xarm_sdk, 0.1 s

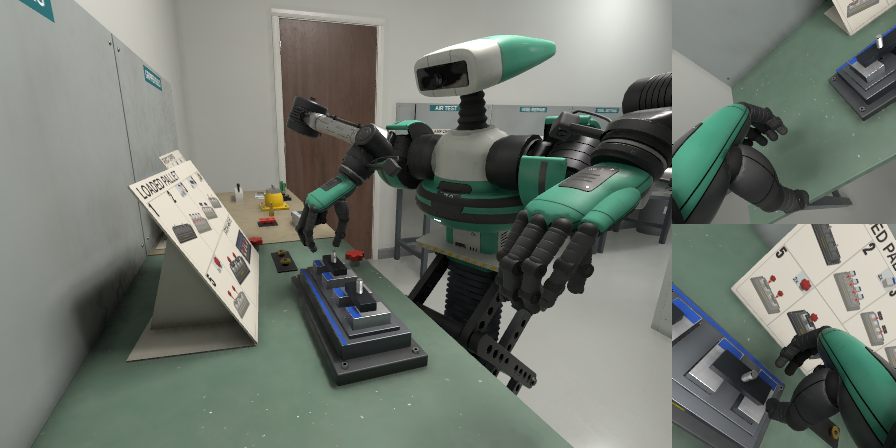R 445 -63 114, -2 -11 -99, 97 -22 1, 36, tips 14 21 124, 24 73 125, 6 72 126, -10 41 62, -22 40 55. L 440 347 170, 0 -1 -100, -94 35 -1, 72, tips 15 -3 125, 21 -90 125, 4 -91 126, -13 -91 122, -28 -92 108. Base. Camera 825 486 335, -58 -77 -26, -80 60 0
right.set_servo_cartesian([444.7, -63.0, 113.8, 179.6, 6.5, 77.1])
right.set_gripper_position(323)
right.move_thumb(14.5, 21.3, 124.1)
right.move_index(23.7, 73.4, 125.1)
right.move_middle(6.1, 72.1, 125.6)
right.move_ring(-9.8, 41.0, 61.5)
right.move_little(-21.7, 39.6, 55.3)
left.set_servo_cartesian([439.5, 347.0, 170.4, -179.7, -0.2, -110.6])
left.set_gripper_position(638)
left.move_thumb(14.9, -3.2, 124.6)
left.move_index(21.2, -90.0, 125.4)
left.move_middle(3.8, -90.7, 125.7)
left.move_ring(-12.8, -90.9, 121.9)
left.move_little(-27.7, -92.2, 107.8)
base.move(0.0, 0.0, 0.0)

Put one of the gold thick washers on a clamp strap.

right.set_servo_cartesian([437.7, -122.9, 110.4, 179.8, 5.0, 90.1])
right.set_gripper_position(322)
right.move_thumb(14.6, 21.0, 124.2)
right.move_index(23.5, 72.8, 125.1)
right.move_middle(6.1, 72.2, 125.6)
right.move_ring(-9.8, 40.5, 65.8)
right.move_little(-20.7, 39.5, 59.3)
left.set_servo_cartesian([439.3, 345.2, 171.2, -179.7, -0.1, -110.6])
left.set_gripper_position(637)
left.move_thumb(14.9, -3.3, 124.7)
left.move_index(21.2, -89.7, 125.4)
left.move_middle(3.8, -90.8, 125.7)
left.move_ring(-12.8, -91.1, 121.9)
left.move_little(-27.7, -92.0, 107.8)
base.move(0.1, -0.1, 0.0)
